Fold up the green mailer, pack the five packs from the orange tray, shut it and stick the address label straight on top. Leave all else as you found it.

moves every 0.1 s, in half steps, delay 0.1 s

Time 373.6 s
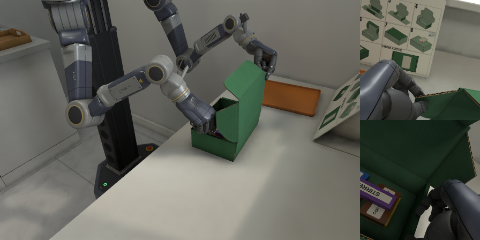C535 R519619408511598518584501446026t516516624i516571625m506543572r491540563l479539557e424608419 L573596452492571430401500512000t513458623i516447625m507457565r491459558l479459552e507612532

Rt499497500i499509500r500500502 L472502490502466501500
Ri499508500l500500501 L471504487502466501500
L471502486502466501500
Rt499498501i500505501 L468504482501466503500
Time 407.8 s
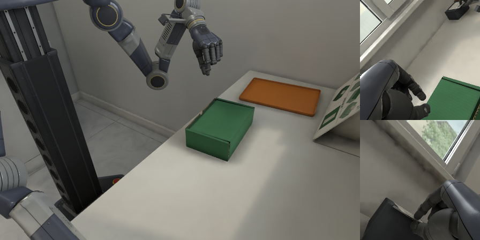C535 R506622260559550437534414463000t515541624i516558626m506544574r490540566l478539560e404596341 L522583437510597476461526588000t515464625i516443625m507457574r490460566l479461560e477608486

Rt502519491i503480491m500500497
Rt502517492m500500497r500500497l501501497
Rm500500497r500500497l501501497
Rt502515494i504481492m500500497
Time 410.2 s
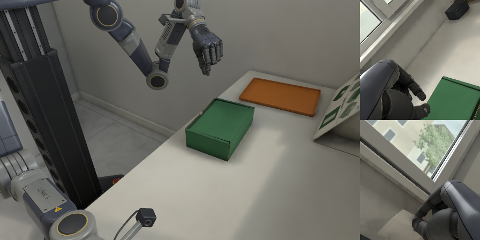C535 R504593263559550437534414463000t515545622i517554624m507545562r490543556l478542551e405604353 L522583437510597476461526588000t515464625i516443625m507457574r490460566l479461560e477608486

hold
R497494503
hold
hold
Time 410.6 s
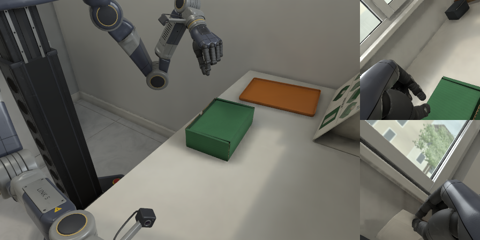C535 R504593263559550437534413463000t515545622i517554624m507545562r490543556l478542551e405605353 L522583437510597476461526588000t515464625i516443625m507457574r490460566l479461560e477608486

hold
B498503500
B491511500
B481523500
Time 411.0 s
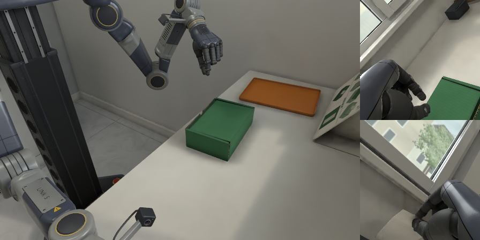C535 R504593264559550437534414463000t515545622i517554624m507545562r490543556l478542551e405605356 L522583438510597477461525588000t515464625i516443625m507457574r490460566l479461560e477608489

B473534500
B467541500
B464544501
B465543501
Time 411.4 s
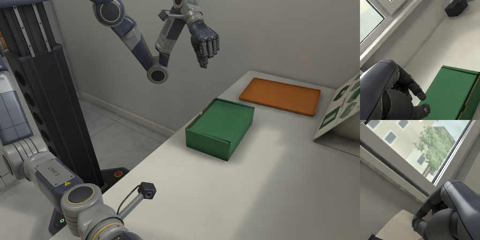C535 R503593281559550437534413463000t515545622i517554624m507545562r490543556l478542551e404605371 L521583455510597476461526588000t515464625i516443625m507457574r490460566l479461560e476608504

B469538500
B476530500
B485519500
hold
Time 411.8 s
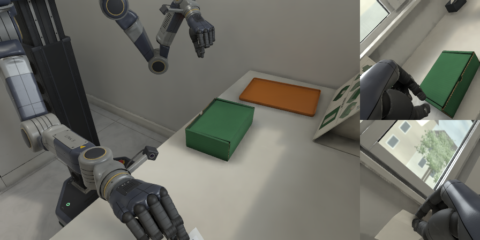C535 R502592305559550436534413464000t515545622i517554624m507545562r490543556l478542551e403604394 L520583479510597476461526588000t515464625i516443625m507457574r490460566l479461560e475608527

hold
R497504492
hold
hold
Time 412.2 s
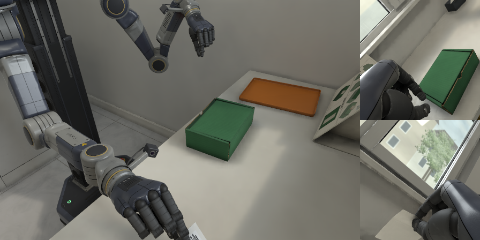C535 R502594303559551437534414463000t515545622i517554624m507545562r490543556l478542551e403604394 L520583478510597477461525589000t515464625i516443625m507457574r490460566l479461560e475608527

hold
hold
hold
hold
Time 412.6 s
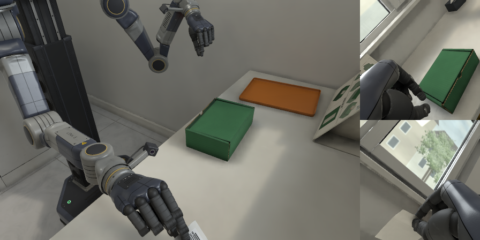C535 R502593305559550437534413463000t515545622i517554624m507545562r490543556l478542551e403605394 L520583479510597476461526588000t515464625i516443625m507457574r490460566l479461560e475608527

hold
R491494520500496500500e485508504 L506500496500504500500t500494500i500504500
R485492539500492500500t502514494 L514500488500506500500
R482494547500492500500 L517502486500508500500t500494500i500505500
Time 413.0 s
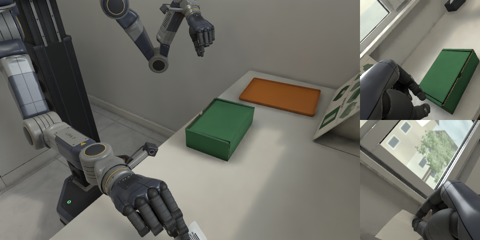C535 R501592307560550438535413464000t515545622i517554624m507545562r490543556l478542551e399606394 L521583478510597476462526589000t515462625i516444626m507457574r490460566l479461560e476607527

R482496547500492500500 L517502486501508498500t501496499i501503499
R481496559500488500500 L521502481501510498500t502486495i503514495m500500498r500500498l500500498
R476492581500482500500 L533504473502516501500t503473488i505525488m500500497r500500497
R475494600500480500500 L540504467502518501500t504466482i506533481m500500497l501500497
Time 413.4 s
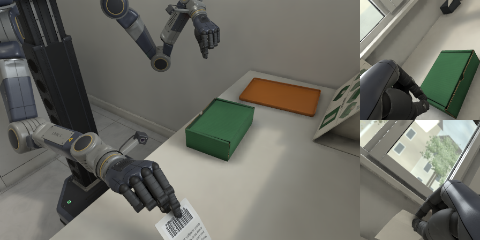C535 R498592317564550441537413466000t515544622i517554624m507545562r490543556l478542551e390608393 L525584474509597476468525591000t515458624i517447625m507457574r490460565l479461560e478605527

R480498609501482498500 L542506468501518498500t505467482m500500497r500500497l501499497
R491498609501484498500 L541506470501518498500m500500497r500500497
R503496606500488500500 L542506468500518500500t507468482m500500497l501500498
R514500604500490500500 L540506467500518500500m500500497r500500497l500500498
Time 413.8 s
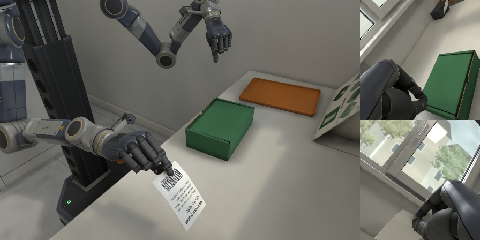C535 R495591343572550451541413472000t515544622i517554624m507545562r490543556l478542551e377613401 L535585466504597477483524596000t512455623i517449625m507457569r490460561l479460556e488599524

R524504606500492500500 L538504466501518498500i506532481m500500497l500500498
R527506605e514512543 L538504466503518499500t508469483m500500497r499500497l500500498
R530506602500498500500 L540506467503518499500m500500497r499499498l500499498
R535504602 L542506468500518500500m500499498l500499498
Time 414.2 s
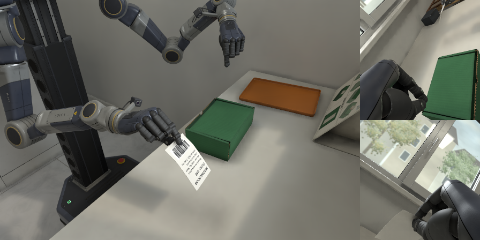C535 R501592366574550454542413474000t515544623i517554624m507545562r490543556l478542551e379616411 L545587459501598478496522597000t511455623i517449625m507457565r490460558l479460553e496591520

R537506601 L540506467500518500500m500499498r500499499
R541506598 L535510465501516498500m500499499r500499499l500499499
R544504595 L529514462501516498500m500499499r500499499l500499499
R544504595 L524520460501514498500r500499499
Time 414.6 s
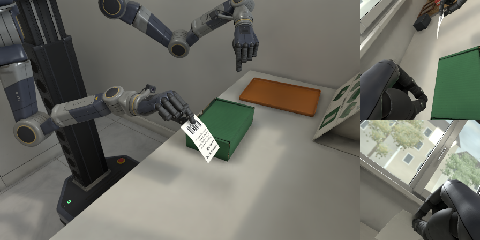C535 R510593388574550455542413474000t515544623i517554624m507545562r490543556l478542551e387615410 L553589451498598478510522597000t511455623i517449625m507456563r490459557l478459551e502583515

R543506599e565482480 L519524460501514498500r500499499
R541508602e571478487 L509528463501510498500r500499499
R540508604 L497530466500506500500
R540506606 L485534468
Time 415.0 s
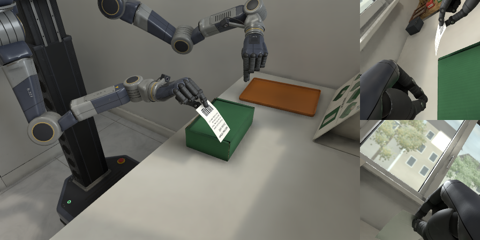C535 R520595409574550454542413474000t515544623i517554624m507545562r490543556l478542551e402611408 L557595443496598479519521596000t511455623i517449625m507455563r490457556l478458551e504580509

R539504602 L480538470
R531502576 L483530478501500498500
R513500536 L489512489
hold
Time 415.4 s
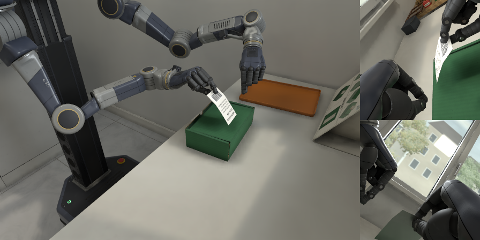C535 R528596428574550454542413474000t515544623i517554624m507545562r490543556l478542551e414606413 L554602437496598480519521596000t511455623i517449625m507455563r490457556l478458551e502583507

hold
hold
Rt503513494i503482491
hold
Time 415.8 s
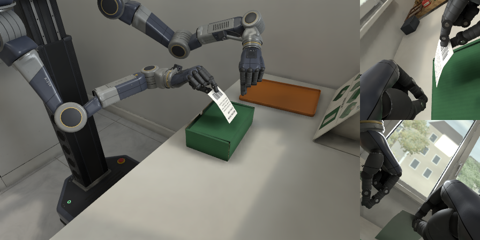C535 R528596428574550455542413474000t515544623i517554624m507545562r490543556l478542551e414606413 L554602437496598480519521596000t511455623i517449625m507455563r490457556l478458551e502583507

R499502497
hold
hold
hold
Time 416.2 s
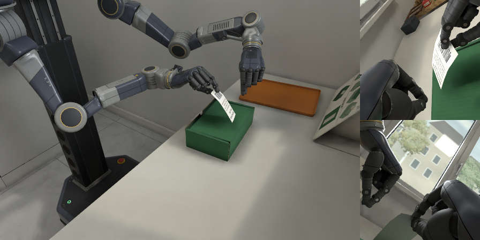C535 R528597428574550455543413474000t517544623i521553624m507545562r490543556l478542551e414606413 L554602437496598480519521596000t511455623i517449625m507455563r490457556l478458551e502583507

R503504497509510495500 L497502497
R508508492518522488500 L496504494
R509508493521526487500 L496506494
R509510495521524487500 L495506496
